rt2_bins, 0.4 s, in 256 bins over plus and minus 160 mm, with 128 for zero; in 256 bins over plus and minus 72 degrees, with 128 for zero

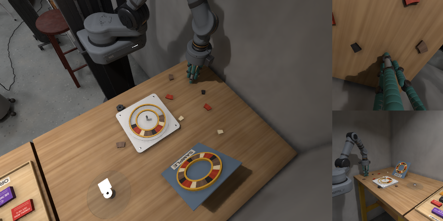R 431 264 17, 0 0 -100, -36 -93 0, 26. Base. Camera 785 -159 681, -37 28 -89, 57 82 2

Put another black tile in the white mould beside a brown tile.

0 130 123 143 128 128 131 211 128 128 128
